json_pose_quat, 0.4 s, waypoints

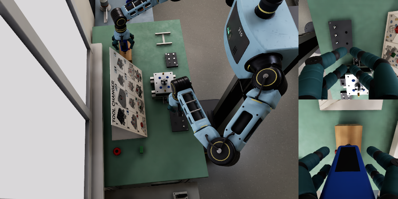R 586 -281 991, 0 0 -100, 100 1 0, 63, tips 19 -39 131, 19 40 131, -19 40 131, -19 -40 131. L 340 146 1034, 0 1 -100, 100 -7 0, 3, tips 19 10 131, 19 -10 131, -19 -9 131, -19 10 131. Base. Camera 482 577 2106, -1 -41 -91, -100 8 -2
{"right": {"position": [0.586, -0.281, 0.991], "rotation": [0.002, 0.703, 0.711, 0.000], "gripper": 0.063, "thumb": [0.019, -0.039, 0.131], "index": [0.019, 0.040, 0.131], "middle": [-0.019, 0.040, 0.131], "ring": [-0.019, -0.040, 0.131]}, "left": {"position": [0.340, 0.146, 1.034], "rotation": [0.002, -0.730, -0.683, -0.002], "gripper": 0.003, "thumb": [0.019, 0.010, 0.131], "index": [0.019, -0.010, 0.131], "middle": [-0.019, -0.009, 0.131], "ring": [-0.019, 0.010, 0.131]}, "base": [0.000, 0.000, 0.000]}

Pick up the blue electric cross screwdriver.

{"right": {"position": [0.586, -0.281, 0.990], "gripper": 0.050, "thumb": [0.019, -0.034, 0.131], "index": [0.019, 0.033, 0.131], "middle": [-0.019, 0.036, 0.131], "ring": [-0.019, -0.036, 0.131]}, "left": {"thumb": [0.019, 0.010, 0.130], "index": [0.019, -0.009, 0.131]}}
